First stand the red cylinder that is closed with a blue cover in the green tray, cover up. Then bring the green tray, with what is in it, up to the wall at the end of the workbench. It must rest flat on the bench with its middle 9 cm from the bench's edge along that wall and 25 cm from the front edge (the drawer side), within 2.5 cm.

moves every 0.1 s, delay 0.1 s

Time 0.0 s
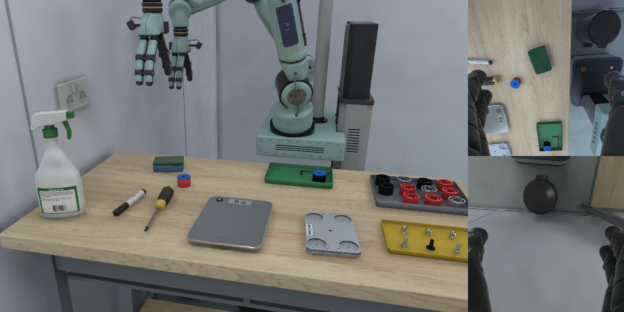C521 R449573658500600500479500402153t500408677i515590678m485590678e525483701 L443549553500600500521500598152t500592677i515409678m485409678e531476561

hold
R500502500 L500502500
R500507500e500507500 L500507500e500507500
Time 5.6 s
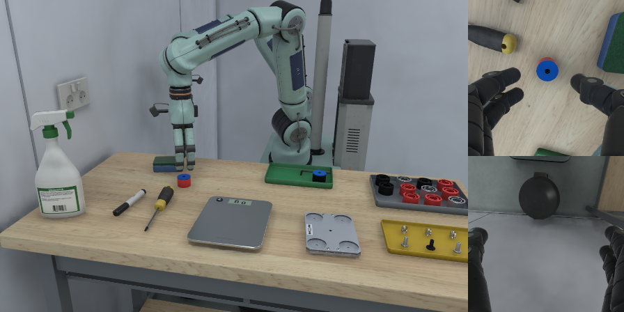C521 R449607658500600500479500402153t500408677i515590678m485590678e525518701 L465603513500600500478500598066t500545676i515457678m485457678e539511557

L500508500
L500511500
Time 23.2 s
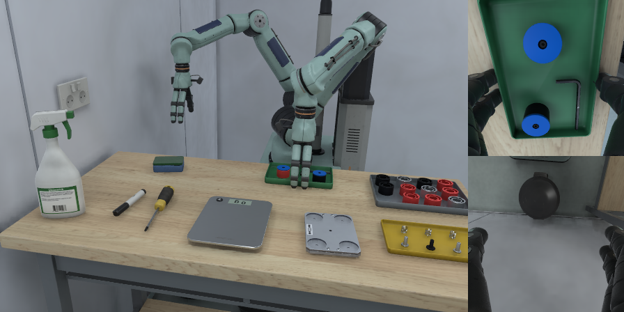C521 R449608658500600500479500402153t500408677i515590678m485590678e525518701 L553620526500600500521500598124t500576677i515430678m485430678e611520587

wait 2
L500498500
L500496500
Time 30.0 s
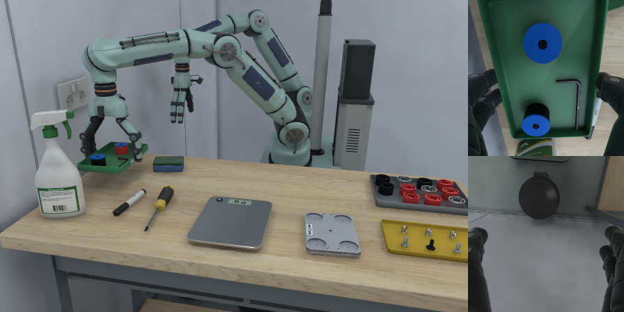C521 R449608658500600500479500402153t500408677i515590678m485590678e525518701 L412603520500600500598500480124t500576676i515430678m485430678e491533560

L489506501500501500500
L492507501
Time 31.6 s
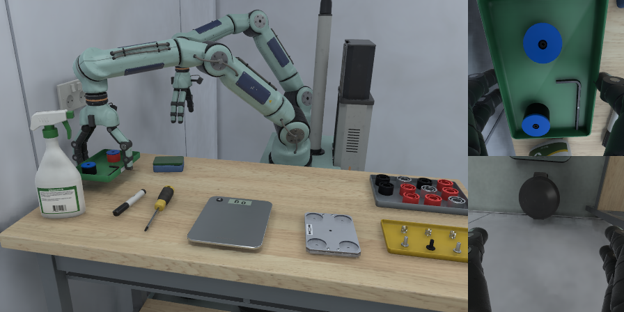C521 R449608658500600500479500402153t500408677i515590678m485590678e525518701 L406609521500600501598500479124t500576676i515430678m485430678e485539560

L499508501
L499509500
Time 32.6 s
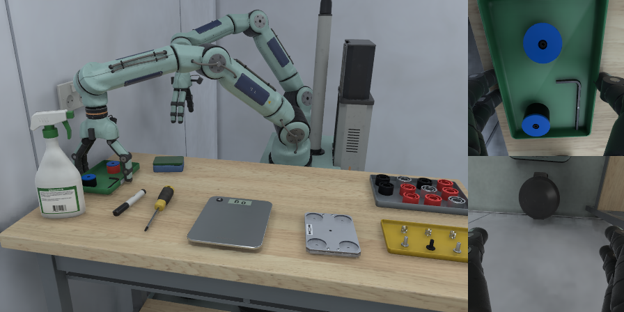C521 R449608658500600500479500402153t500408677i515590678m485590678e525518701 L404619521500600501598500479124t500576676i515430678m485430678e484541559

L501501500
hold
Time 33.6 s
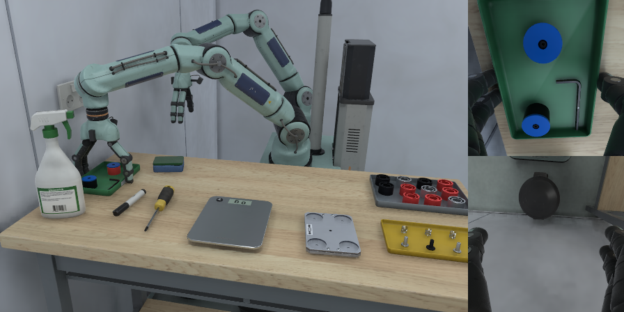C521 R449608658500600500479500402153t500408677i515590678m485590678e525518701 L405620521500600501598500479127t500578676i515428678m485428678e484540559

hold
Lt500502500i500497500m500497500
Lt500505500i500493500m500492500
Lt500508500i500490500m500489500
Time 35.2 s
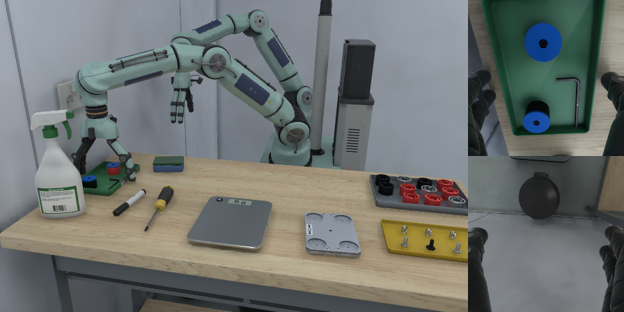C521 R449608658500600500479500402153t500408677i515590678m485590678e525518701 L405618521500600501598500479149t500587676i515416678m485415678e484541559

L501481501
L501478502
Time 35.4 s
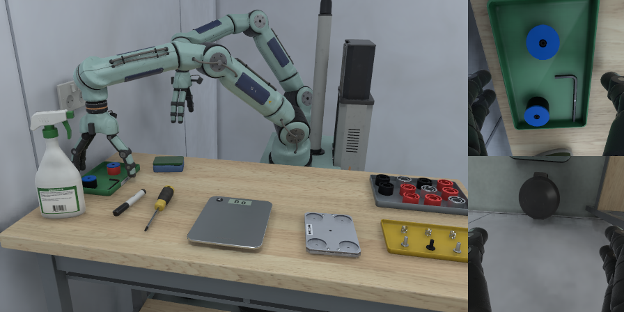C521 R449608658500600500479500402153t500408677i515590678m485590678e525518701 L405614521500600500598500479149t500587676i515416678m485415678e485540560

L501475502
L502472503
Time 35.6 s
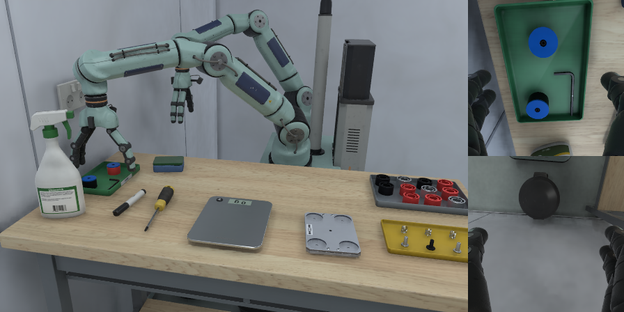C521 R449608658500600500479500402153t500408677i515590678m485590678e525518701 L405609522500600500598500479149t500587676i515416678m485415678e485539560

L504471505
L507471507
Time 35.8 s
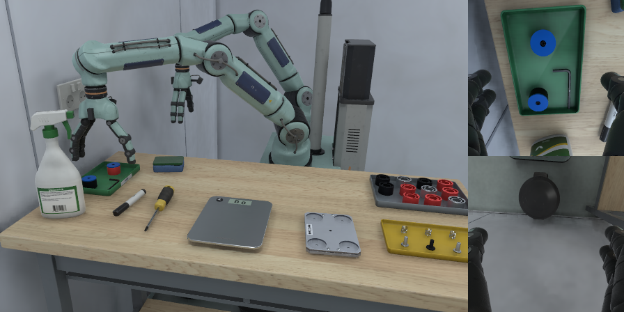C521 R449608658500600500479500402153t500408677i515590678m485590678e525518701 L405603522500600500598501479149t500587676i515416678m485415678e486539560

L510471509
L513473512
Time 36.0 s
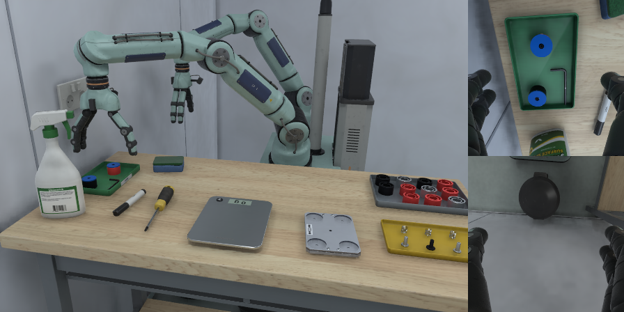C521 R449608658500600500479500402153t500408677i515590678m485590678e525518701 L407597524499600500598501479149t500587676i515416678m485415678e487537561

L515476515
L517480517
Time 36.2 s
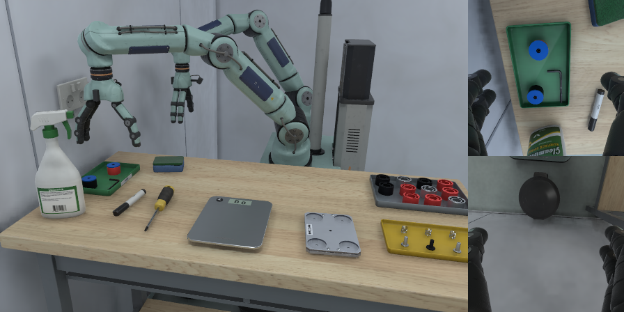C521 R449608658500600500479500402153t500408677i515590678m485590678e525518701 L410591527499600500598501479149t500587676i515416678m485415678e490533562

L519484517
L519487517
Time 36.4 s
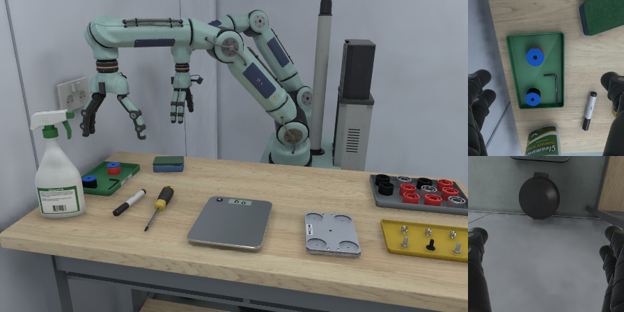C521 R449608658500600500479500402153t500408677i515590678m485590678e525518701 L414587530499600500598501479149t500587676i515416678m485415678e494529564

L518490517
L516492516
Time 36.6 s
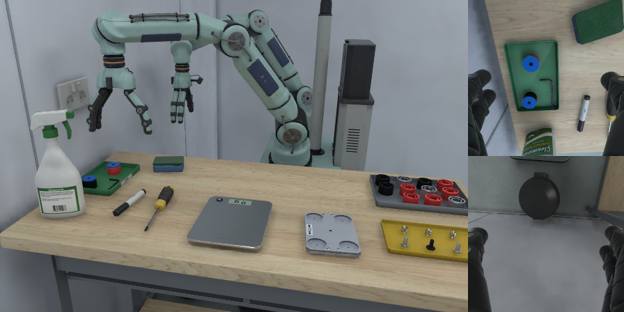C521 R449608658500600500479500402153t500408677i515590678m485590678e525518701 L418585534499600500598501479149t500587676i515416678m485415678e499524565

L514494514
L512496511
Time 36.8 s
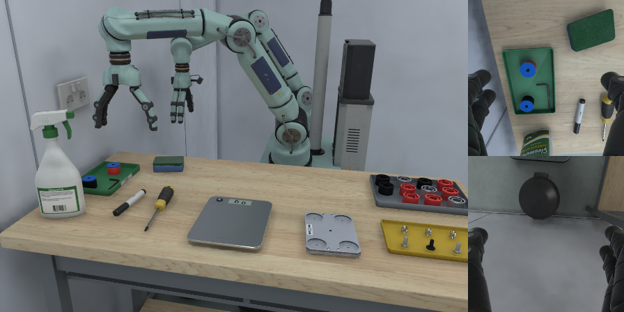C521 R449608658500600500479500402153t500408677i515590678m485590678e525518701 L421583537499600500598501479149t500587676i515416678m485415678e504521566

L510497508
L507498506
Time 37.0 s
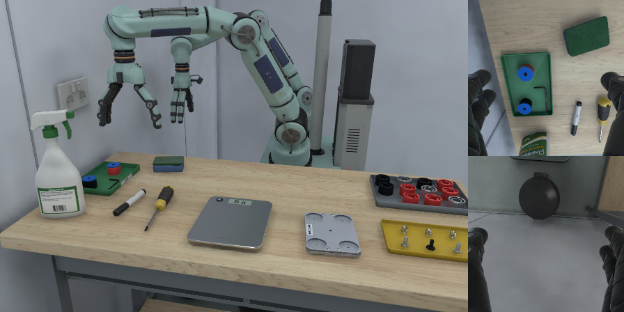C521 R449608658500600500479500402153t500408677i515590678m485590678e525518701 L423583539500600500598500479149t500587676i515416678m485415678e507519566

L504498504
hold
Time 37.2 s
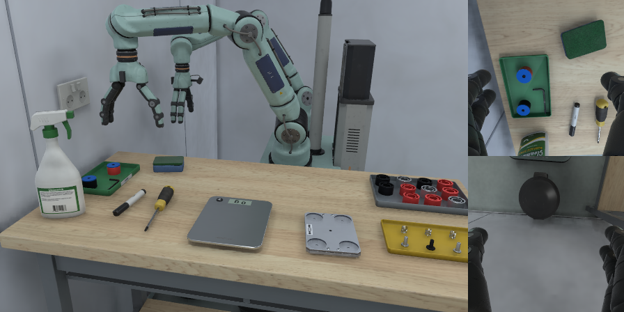C521 R449608658500600500479500402153t500408677i515590678m485590678e525518701 L425582541500600500598500479149t500587676i515416678m485415678e509518566

hold
hold
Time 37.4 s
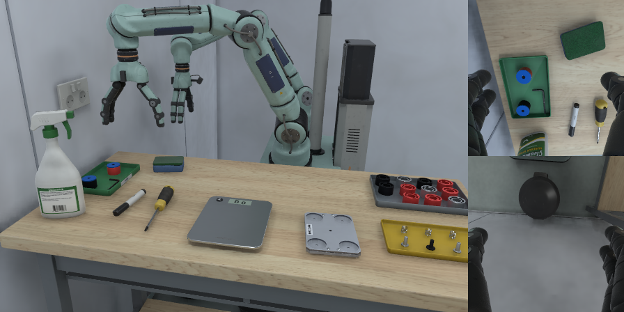C521 R449608658500600500479500402153t500408677i515590678m485590678e525518701 L425582541500600500598500479149t500587676i515416678m485415678e510518566

hold
hold
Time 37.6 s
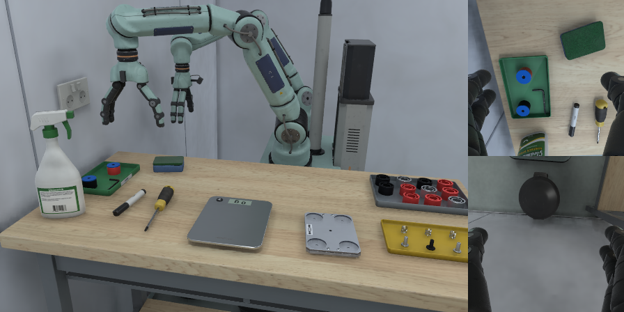C521 R449608658500600500479500402153t500408677i515590678m485590678e525518701 L425582541500600500598500479149t500587676i515416678m485415678e510518566

hold
hold
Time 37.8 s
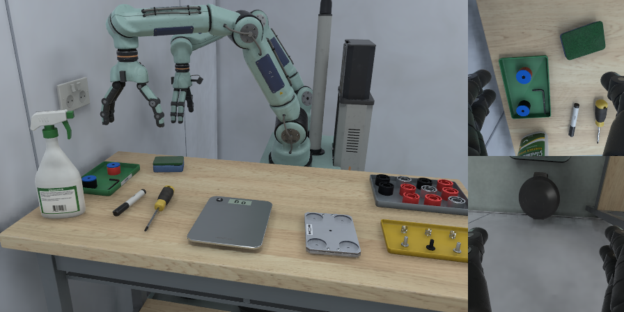C521 R449608658500600500479500402153t500408677i515590678m485590678e525518701 L425582541500600501598500479149t500587676i515416678m485415678e510518566

hold
hold
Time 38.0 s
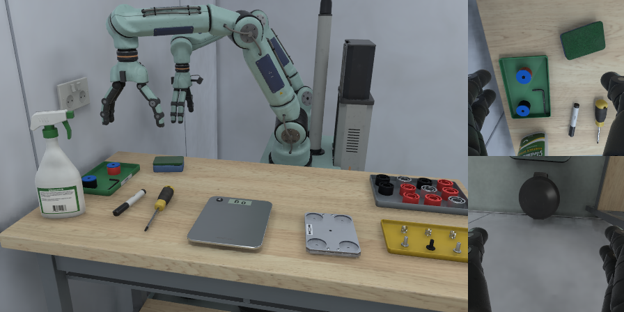C521 R449608658500600500479500402153t500408677i515590678m485590678e525518701 L425582541500600501598500479149t500587676i515416678m485415678e510518566

done
